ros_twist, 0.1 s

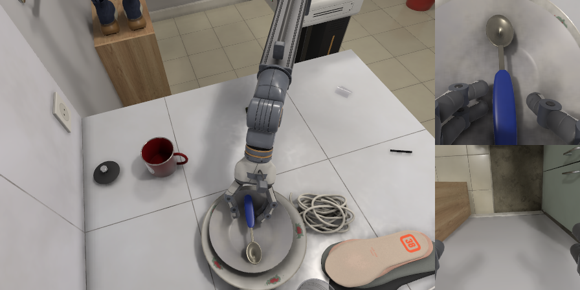R 668 46 257, 0 0 -100, 0 100 0, 126, tips 0 -75 146, 12 74 147, -12 74 147. L 495 843 47, 30 48 -83, 93 -33 15, 38, tips 0 28 146, 12 -27 146, -12 -27 146. Camera 599 1068 696, -12 -56 -82, -96 29 -6

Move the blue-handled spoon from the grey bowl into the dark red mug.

right_twist: {linear: {x: 0.000, y: 0.000, z: 0.000}, angular: {x: 0.00, y: 0.00, z: 0.00}}
right_gripper: {position: 0.126}
right_thumb: {thumb_x: 0.000, thumb_y: 0.000, thumb_z: 0.000}
right_index: {index_x: 0.000, index_y: 0.000, index_z: 0.000}
right_middle: {middle_x: 0.000, middle_y: 0.000, middle_z: 0.000}
left_twist: {linear: {x: 0.000, y: 0.000, z: 0.000}, angular: {x: 0.00, y: 0.00, z: 0.00}}
left_gripper: {position: 0.033}
left_thumb: {thumb_x: 0.000, thumb_y: -0.058, thumb_z: -0.001}
left_index: {index_x: 0.000, index_y: 0.051, index_z: -0.005}
left_middle: {middle_x: 0.000, middle_y: 0.051, middle_z: -0.005}
